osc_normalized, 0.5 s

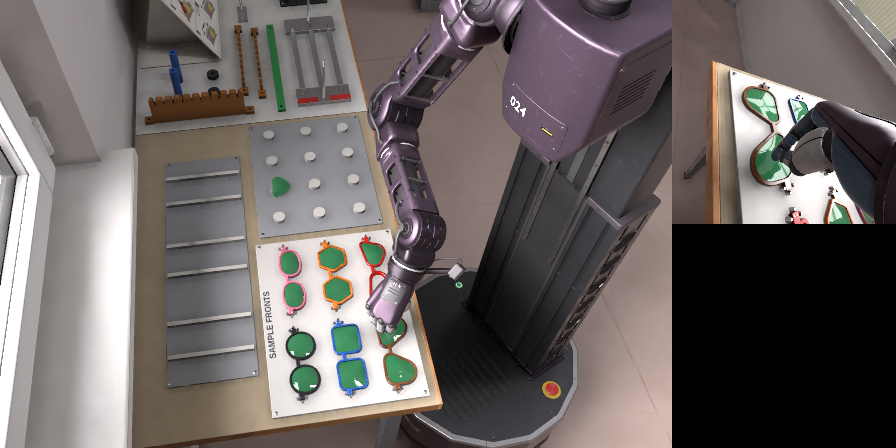R 370 27 17, 3 1 -100, 91 41 3, 0, tips 8 43 99, 16 34 100, 5 37 55, -8 33 50, -18 33 45. Base. Camera 761 428 1119, -32 -48 -82, -83 55 1

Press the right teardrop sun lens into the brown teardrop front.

[0.004, -0.008, 0.088, 0.000, 0.000, 0.000, 0.93, -0.002, -0.064, 0.015, -0.008, 0.063, 0.015, -0.002, -0.003, 0.040, -0.002, 0.004, 0.033, -0.001, -0.001, 0.028, 0.000, 0.000, 0.000]
